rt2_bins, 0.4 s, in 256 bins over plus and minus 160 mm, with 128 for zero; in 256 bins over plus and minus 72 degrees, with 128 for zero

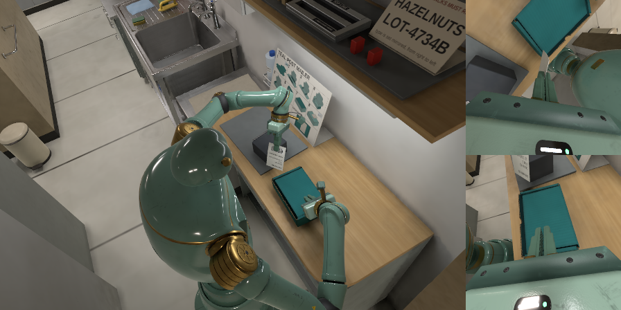R 399 -16 126, -1 76 -64, 100 3 3, 4. L 379 214 195, -28 -32 -90, -70 -57 42, 0. Base. Camera 71 -570 1212, 10 63 -77, 93 -34 -16

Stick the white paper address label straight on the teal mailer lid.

0 128 128 128 128 128 128 238 128 61 126 127 128 74 255 128 128 128
